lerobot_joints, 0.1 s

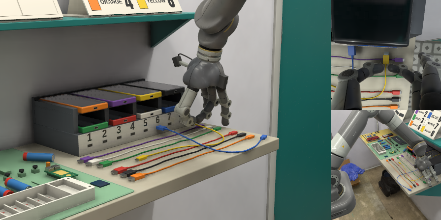R joints -27 46 -25 97 -141 -32 -100, 699 80 24, 26 -2 -97, 6 -100 4, 8, tips 0 -17 158, 30 94 177, 0 15 161, -30 94 176. Torso joints 780. Camera -204 1060 352, 70 -68 -22, -70 -72 -1
{"j1.pos": -27.0, "j2.pos": 46.2, "j3.pos": -24.7, "j4.pos": 97.3, "j5.pos": -141.4, "j6.pos": -32.0, "j7.pos": -99.7, "grip.pos": 5, "thumb_x.pos": 0.0, "thumb_y.pos": -16.7, "thumb_z.pos": 158.3, "index_x.pos": 30.3, "index_y.pos": 94.3, "index_z.pos": 176.9, "middle_x.pos": 0.0, "middle_y.pos": 14.6, "middle_z.pos": 160.6, "ring_x.pos": -30.3, "ring_y.pos": 94.2, "ring_z.pos": 176.5, "t1.pos": 780.4}

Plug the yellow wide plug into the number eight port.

{"j1.pos": -26.1, "j2.pos": 46.0, "j3.pos": -24.0, "j4.pos": 97.2, "j5.pos": -141.0, "j6.pos": -31.8, "j7.pos": -100.4, "grip.pos": 0, "thumb_x.pos": 0.0, "thumb_y.pos": -10.1, "thumb_z.pos": 154.6, "index_x.pos": 30.3, "index_y.pos": 94.4, "index_z.pos": 176.9, "middle_x.pos": 0.0, "middle_y.pos": 5.2, "middle_z.pos": 155.9, "ring_x.pos": -30.3, "ring_y.pos": 93.2, "ring_z.pos": 176.5, "t1.pos": 780.4}
